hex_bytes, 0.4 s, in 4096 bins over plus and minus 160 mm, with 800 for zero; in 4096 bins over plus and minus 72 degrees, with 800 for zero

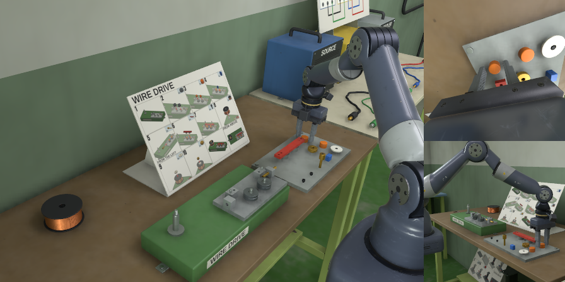R 361 686 1266, 0 100 0, 77 0 -64, 40. Base. Camera 719, 2 49 87, 100 -4 0

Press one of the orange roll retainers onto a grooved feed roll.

7FD7FE837806804800A22800800800
